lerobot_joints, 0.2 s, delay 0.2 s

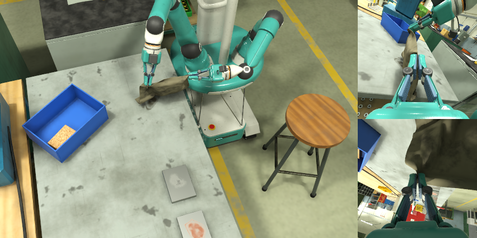R joints 20 -10 80 -24 69 -20, 386 -502 1039, 46 -30 -84, 15 95 -26, 3. L joints -41 42 84 91 54 90, 394 -313 1019, -18 -98 0, -88 16 45, 2. Torso joints 306. Camera 1357 -680 2222, -53 17 -83, 30 96 1
{"right_j1.pos": 20.1, "right_j2.pos": -9.9, "right_j3.pos": 80.3, "right_j4.pos": -24.0, "right_j5.pos": 69.0, "right_j6.pos": -20.3, "right_grip.pos": 3, "left_j1.pos": -41.4, "left_j2.pos": 41.8, "left_j3.pos": 84.3, "left_j4.pos": 90.6, "left_j5.pos": 54.4, "left_j6.pos": 89.7, "left_grip.pos": 2, "t1.pos": 305.9}

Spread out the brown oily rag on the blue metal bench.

{"right_j1.pos": 19.6, "right_j2.pos": -5.2, "right_j3.pos": 80.1, "right_j4.pos": -24.7, "right_j5.pos": 65.7, "right_j6.pos": -18.3, "right_grip.pos": 6, "left_j1.pos": -38.6, "left_j2.pos": 46.2, "left_j3.pos": 80.2, "left_j4.pos": 89.8, "left_j5.pos": 55.4, "left_j6.pos": 95.0, "left_grip.pos": 0, "t1.pos": 305.9}
